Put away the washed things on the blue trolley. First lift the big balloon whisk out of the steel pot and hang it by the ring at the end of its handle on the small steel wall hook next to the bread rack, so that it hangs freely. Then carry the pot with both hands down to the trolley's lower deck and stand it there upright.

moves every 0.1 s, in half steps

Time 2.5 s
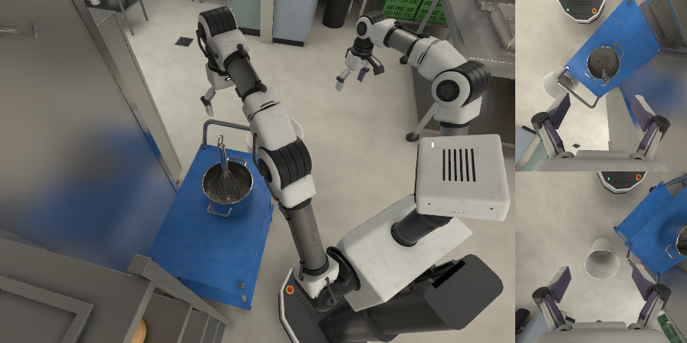C556 R589656452500600500414500449096e630603384 L483625389500600500414500449096e519609329

R501498497 L502500496
R501494497 L502496496
R501486497e496492508 L502486496e496494508
R502472496e497476507 L501472497e496478508
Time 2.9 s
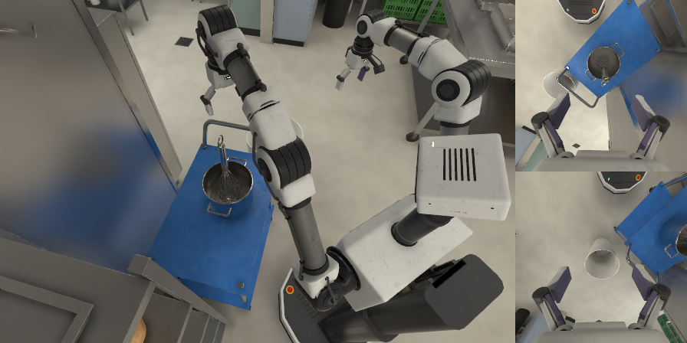C556 R589654452500600500414500449096e630602384 L483624389500600500414500449096e518609329

R502458496e497460507 L502458496e497462507
R502446496e497456507 L502446496e493464514
R503440498e496456508 L502440496e490466518
R502440499e496456508 L503442498e491464515
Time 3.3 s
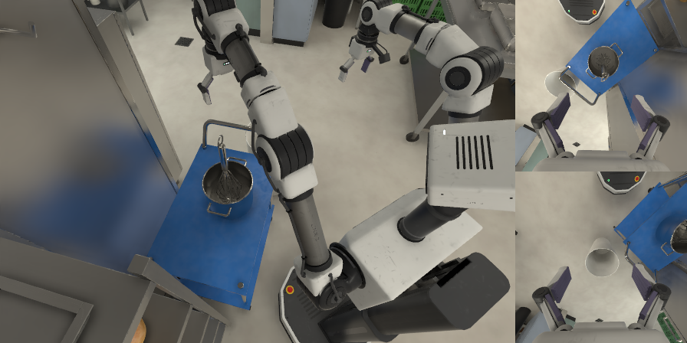C556 R590644452500600500414500449096e630593384 L483613389500600500414500449096e518601330

R502448499e496456508 L502448499e495458511
R501448497e496454508 L502448496e497456507
R501448497e496454508 L502448496e496456508
R501444497e496454508 L504446495e497456507
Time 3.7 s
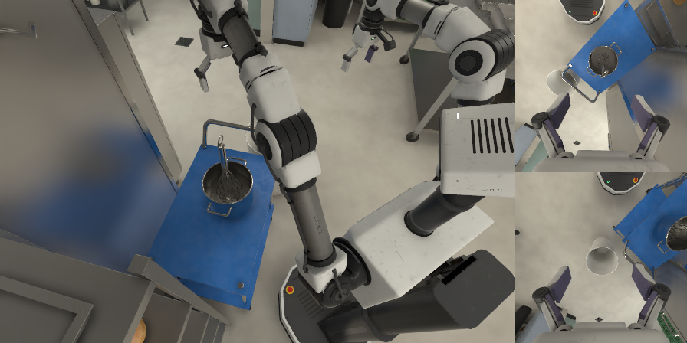C556 R589634452500600500414500449096e630584384 L483603389500600500414500449096e518591330

R502448496e496454508 L502450496e496456508
R502448496e497454507 L502450496e496458508
R501452497e496456508 L501452497e496460508
R502448499e496456508 L502448496e496458508
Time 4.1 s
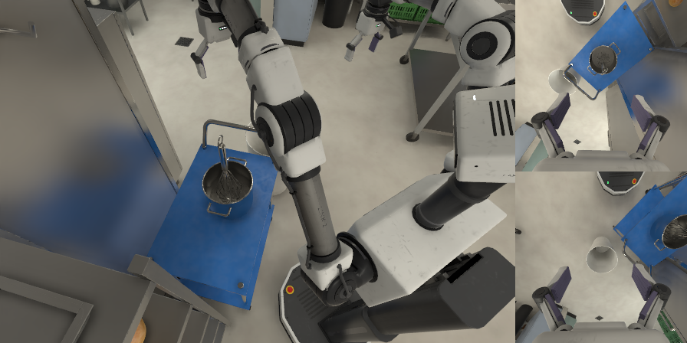C556 R589624452500600500414500449096e630574384 L483594389500600500414500449096e518581330

R502450499e496454508 L502450496e496456508
R502454496e497454507 L502454496e498454504
R502466496e497458507 L502466496e501452497
R502480496e496474508 L502480496e502470499
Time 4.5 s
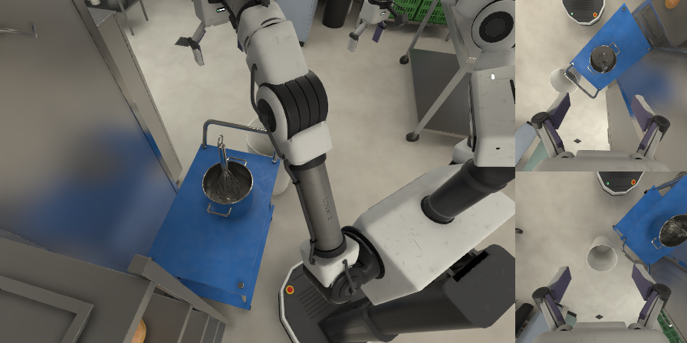C556 R589617452500600500414500449096e630564384 L483586389500600500414500449096e518571330

Le498492504
hold
hold
hold
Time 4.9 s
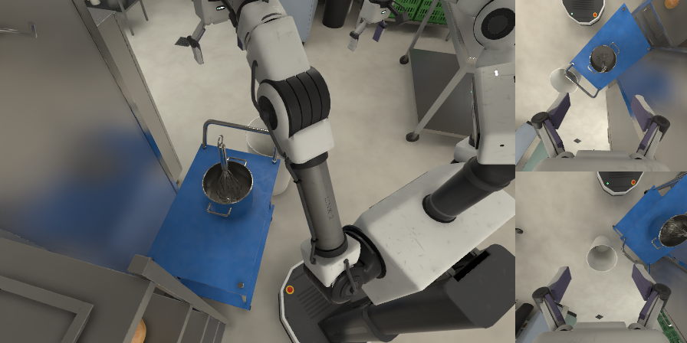C556 R589616452500600500414500449096e630563384 L483586389500600500414500449096e519569329

hold
hold
L503502498
L502510506504504499500
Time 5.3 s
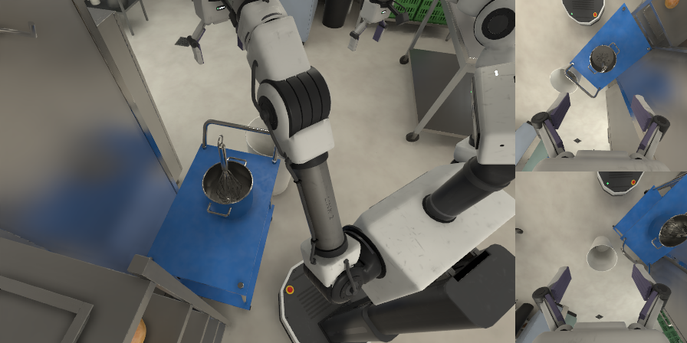C556 R590616452500600500414500449096e631563384 L483586389500600500414500449096e519569329

L502522521508506497500
L502536532512510497500
L504548543516512495500
L507558551520514494500
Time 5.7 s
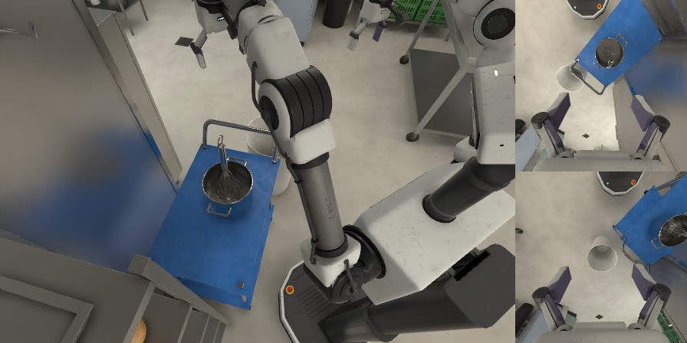C556 R589616452500600500414500449096e630563384 L483594396503600508411506455096e519569329

L510568556524512493500
L514578561529510493500
L519588562533508492500
L520594559536504493500
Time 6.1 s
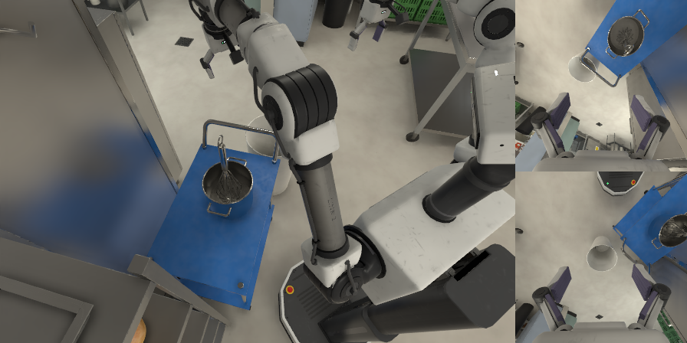C556 R589616452500600500414500449096e631563384 L485609408509596525409518463096e520567327

L518600553537500495500
L515602541538492496500
L507604524534484501500
L497602507529476507500
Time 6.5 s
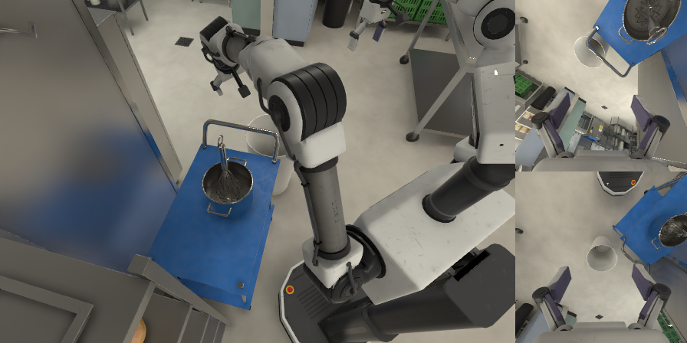C556 R589616452500600500414500449096e630563384 L487630416507589546411527463096e523565324

L485600488524470515500
L476590470521466525500
L468580454516464532500
L466560445514466536500
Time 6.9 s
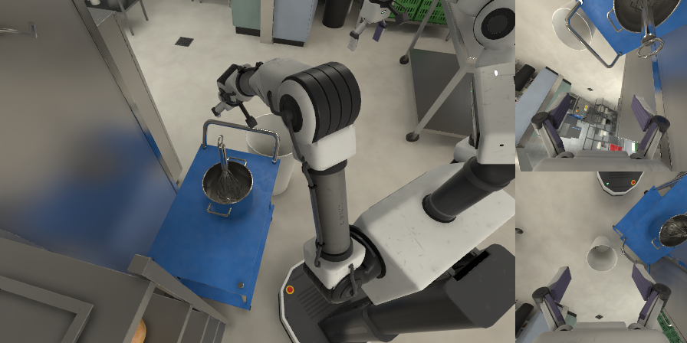C556 R589616452500600500414500449096e631563384 L482647411483581556417519447096e526563322

L471544442515470538500
L477528443520474537500
L486516447520478535500
R501498497 L498508449521484532500
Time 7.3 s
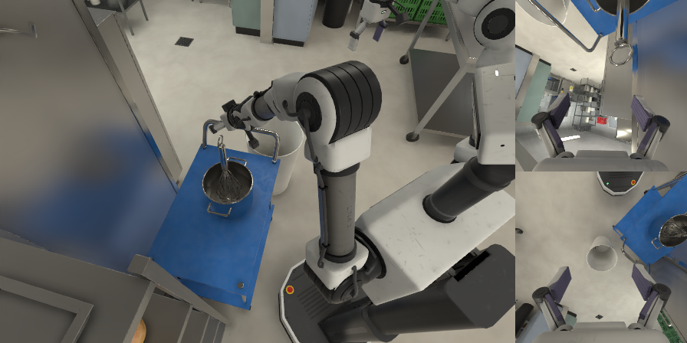C556 R589616452500600500414500449096e630563384 L477652401457568560424508436096e532561320

L508502454520490527500
L509494458518494524500
L510490465517496518500
L510490472514498515500
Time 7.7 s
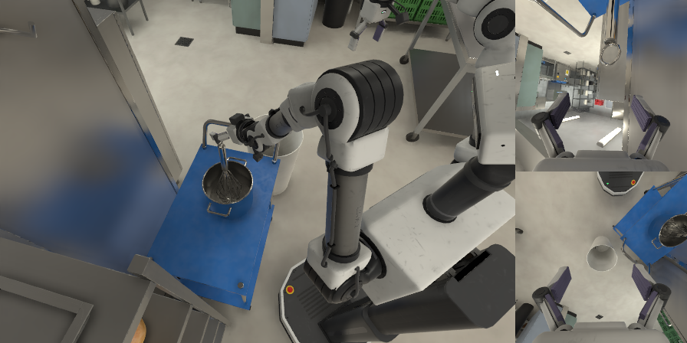C556 R590616452500600500414500449096e630563384 L479651394445553565425504434096e538560320

L510492479511500509500
L507496486507500507500
hold
L502498496
